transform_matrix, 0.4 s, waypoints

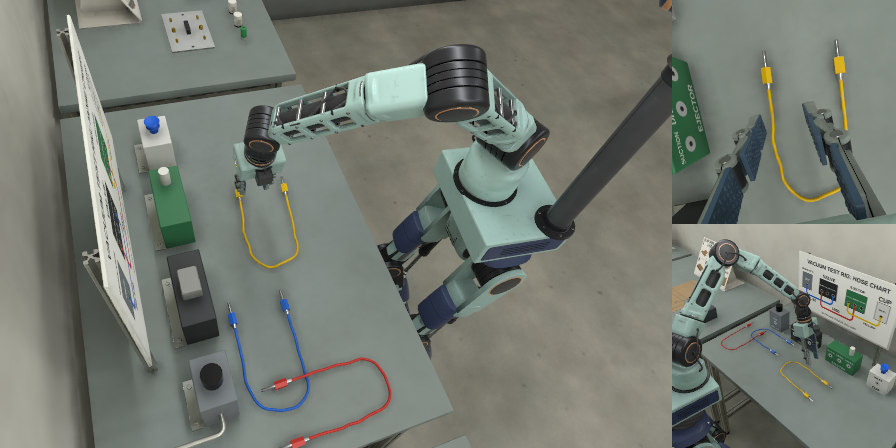R 540 -129 137, 3 -31 -95, -99 -13 1, 45. Camera 641 589 1061, -24 -52 -82, -96 24 13
matrix: 0.130 -0.991 0.028 0.540 -0.942 -0.132 -0.309 -0.129 0.310 0.014 -0.951 0.137; gripper: 0.045

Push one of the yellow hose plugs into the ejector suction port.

matrix: 0.004 -1.000 0.004 0.568 -0.940 -0.005 -0.340 -0.172 0.340 -0.003 -0.940 0.094
